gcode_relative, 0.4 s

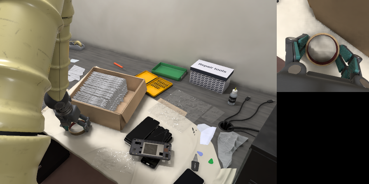R 630 -223 18, 27 -8 -96, -30 -95 0, 85. Camera -35 -426 667, 79 -11 -60, -18 -98 -5

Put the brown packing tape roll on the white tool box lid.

G91 G1 X-1.1 Y1.3 Z38.2 A0.0 B0.0 C0.0 S73.9
